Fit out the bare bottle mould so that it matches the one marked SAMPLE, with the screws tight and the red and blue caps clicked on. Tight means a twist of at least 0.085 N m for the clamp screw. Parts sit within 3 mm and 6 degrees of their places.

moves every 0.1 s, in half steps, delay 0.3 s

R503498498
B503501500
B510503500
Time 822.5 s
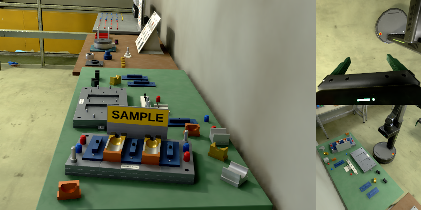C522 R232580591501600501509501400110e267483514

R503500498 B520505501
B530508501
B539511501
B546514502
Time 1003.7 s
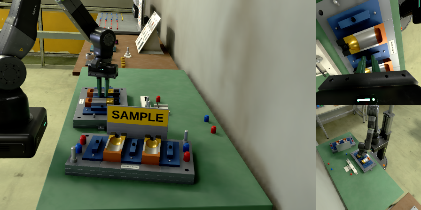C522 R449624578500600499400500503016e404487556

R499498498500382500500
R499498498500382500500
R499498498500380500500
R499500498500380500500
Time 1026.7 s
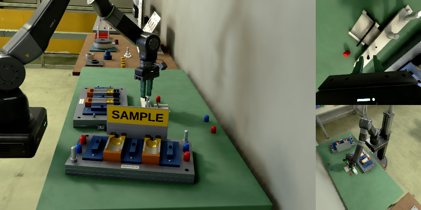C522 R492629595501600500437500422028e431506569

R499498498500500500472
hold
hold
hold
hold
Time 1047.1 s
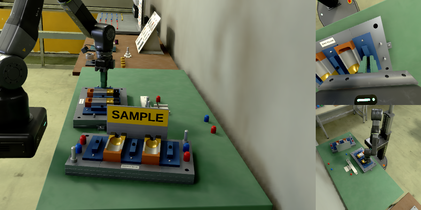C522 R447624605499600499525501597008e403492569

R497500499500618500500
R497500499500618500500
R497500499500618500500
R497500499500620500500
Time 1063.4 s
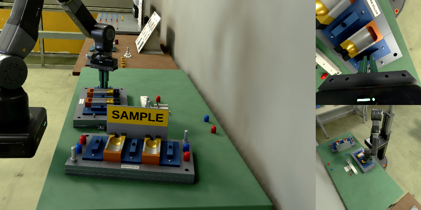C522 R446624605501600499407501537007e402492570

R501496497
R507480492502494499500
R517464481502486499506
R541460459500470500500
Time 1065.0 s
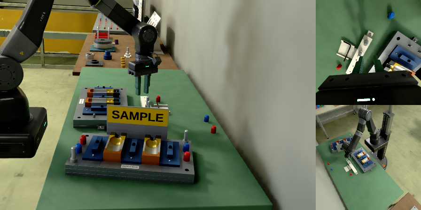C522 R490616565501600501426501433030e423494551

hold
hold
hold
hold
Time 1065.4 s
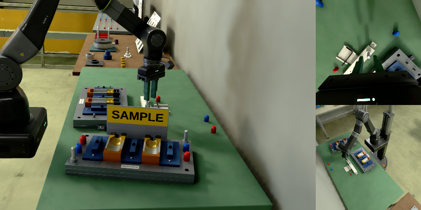C522 R497617560500600500437501422030e429497550

hold
hold
R498500501
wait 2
R497498499
hold
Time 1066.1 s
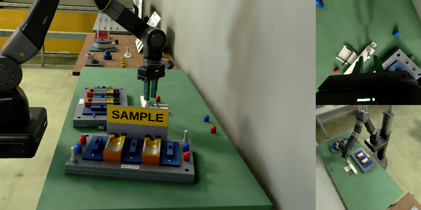C522 R497618560500600500437500422030e429497550

R497510499
R496532500
R496544500
R495542498501498497500
R496528497
R497510499
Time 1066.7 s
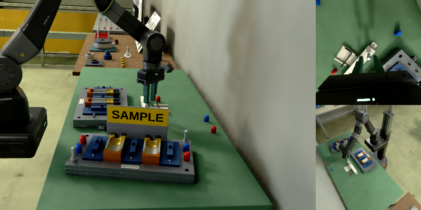C522 R496622561500600500437500422030e431498551

hold
hold
R499500498500500500470
hold
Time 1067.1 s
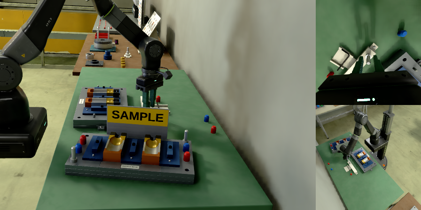C522 R496627560502600500438501422030e434501552

hold
R497498499
hold
hold
R497492499
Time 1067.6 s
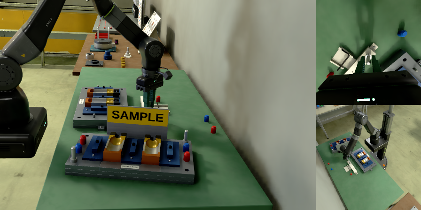C522 R496627560501600500438501422011e434501552

R499480498
R499472498
R499468498
R499474498
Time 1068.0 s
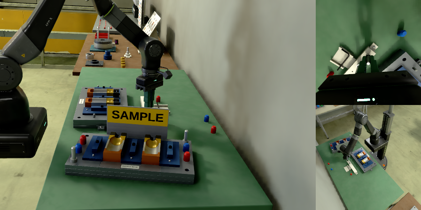C522 R496626560501600500438501422011e433501552

R499486498
hold
hold
hold
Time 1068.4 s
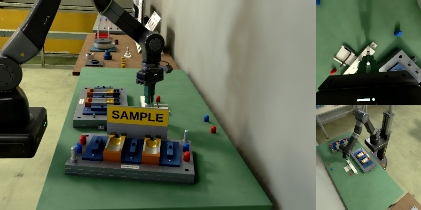C522 R496621560501600500438501422011e430498550

R484486488
R468474475
R445472455499502498500
R429480439
R424492433497500499500
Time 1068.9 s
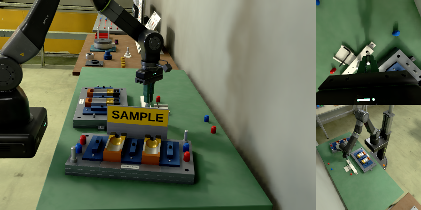C522 R494619559502600500438501422011e429497550

R428502437
R446510452
R463512470
R481508486
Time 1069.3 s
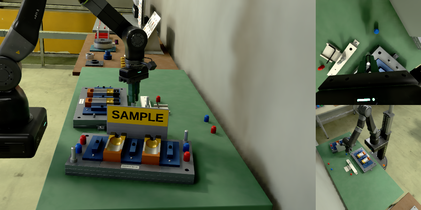C522 R480616546503600500437501422011e418490543

R493500495499500498500
hold
hold
R497504499
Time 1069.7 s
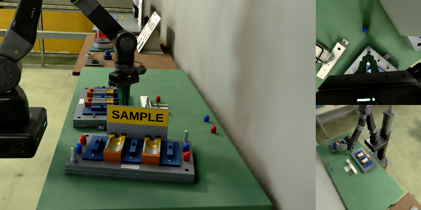C522 R473618540503600499437501422011e415488540

R497508499
R497508499
R497508499
R497510499
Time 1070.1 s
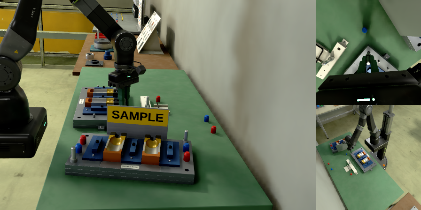C522 R473619540503600499437501422011e415488540

R498512501
R500514500
R500516500
R500516500
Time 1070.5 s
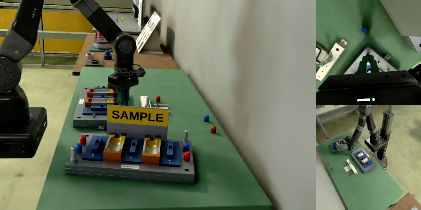C522 R473621540503600499437501422011e416489541

R498514501
R498510501
R498506501
R498504501
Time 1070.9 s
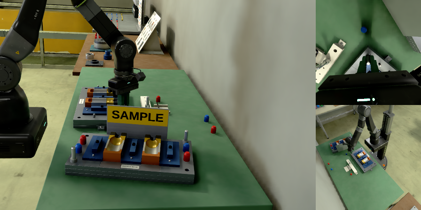C522 R473625540503600499437501422011e419490542

hold
hold
R498502501500500500515
R498502501500500500513
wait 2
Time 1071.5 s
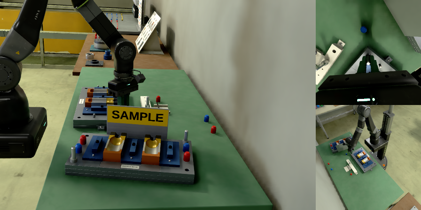C522 R473626540503600499437501422011e421491542

hold
hold
R497486499
R497468499
R498444501
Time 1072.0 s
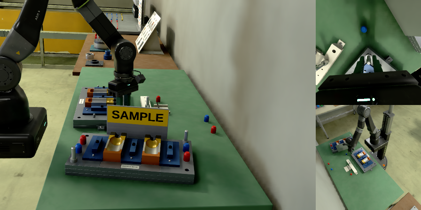C522 R473626541503600498437501422024e421491542

R502424503500498500500
R520434528500486500506
R547468568501468502500
R564498595502456503500
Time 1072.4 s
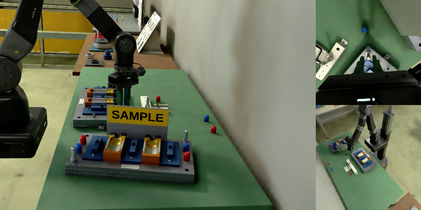C522 R473618541503600499438501422024e416488541

R567512600502454503500
R559516589501458502500
R548522574501464502500
R537522555502472499500
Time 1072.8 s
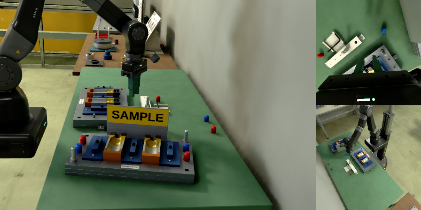C522 R483612555502600500458501409030e416489544

R526516538502480499500
R514508522
R506502506500496500500
R499500498
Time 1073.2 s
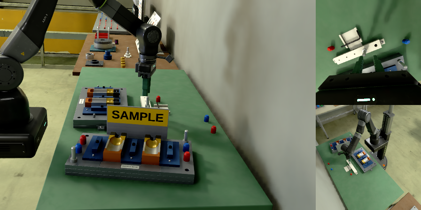C522 R493617570501600500482501402030e426496553

hold
hold
R499520498
R497542499
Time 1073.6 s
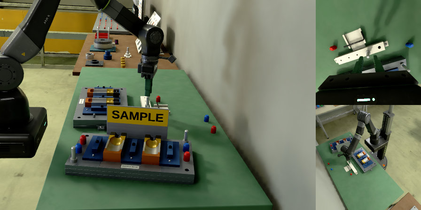C522 R495617572501600500485500401030e428498555

R498546501502502499500
R497536502
R497520499
hold
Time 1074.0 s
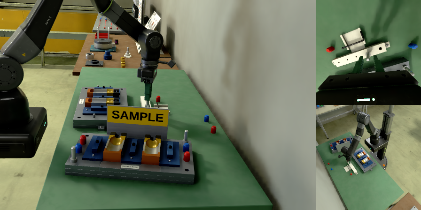C522 R495623572500600500485500401030e430500557

hold
R497498499500500500470
hold
hold
hold
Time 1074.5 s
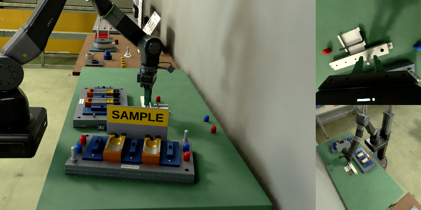C522 R494627572501600501484501401030e432502558

hold
hold
R499496498
R499486498
R499474498
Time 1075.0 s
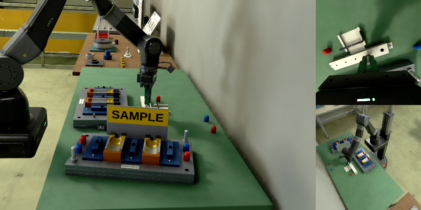C522 R494627572501600501484501401011e432502558

R499468498
R500470500
R500480500
hold
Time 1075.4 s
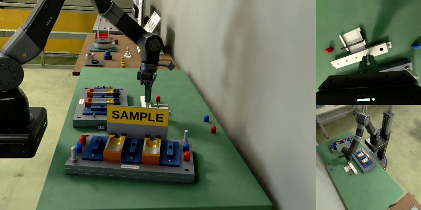C522 R495624572501600501484501401011e431501557

hold
hold
R485480506500496500500
R469464515500494500500
R444458531500490500500
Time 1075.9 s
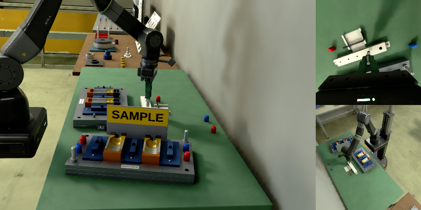C522 R495621572501600501484501401011e429499556

R422464546500484500500
R404470558500480500500
R394476564500478500500
R387484565502478499500
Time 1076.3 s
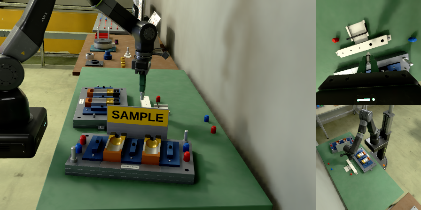C522 R484613579501600501492501400011e419493556

R384492567502476499500
R384500567500476500500
R386504566501478502500
R389514564501478502500
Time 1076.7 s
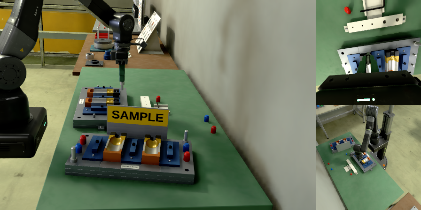C522 R464610591502600501506501400011e407489557

R393520559502478499500
R407528552500480500500
R425530542501484502500
R448526529501490502500
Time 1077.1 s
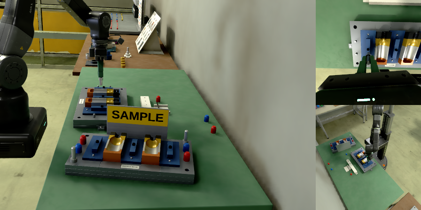C522 R440612605502600501523500403011e395486560

R467518519503494501500
R484510509
hold
hold
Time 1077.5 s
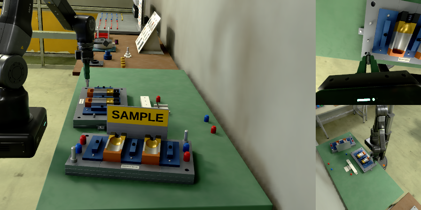C522 R425618613502600501533501406011e389487566

hold
hold
R501500497
R503500496
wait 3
